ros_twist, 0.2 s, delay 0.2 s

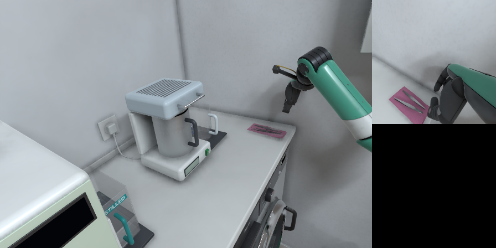R 531 -213 115, 23 1 -97, 13 -99 2, 7, tips 24 38 133, 27 78 135, 9 54 92. Camera 341 646 523, 57 -67 -47, -80 -59 -12

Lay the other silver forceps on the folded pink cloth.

twist: {linear: {x: 0.000, y: 0.002, z: -0.001}, angular: {x: 0.01, y: 0.01, z: 0.03}}
gripper: {position: 0.008}
thumb: {thumb_x: 0.000, thumb_y: 0.000, thumb_z: 0.000}
index: {index_x: 0.000, index_y: 0.000, index_z: 0.000}
middle: {middle_x: 0.000, middle_y: 0.000, middle_z: 0.000}
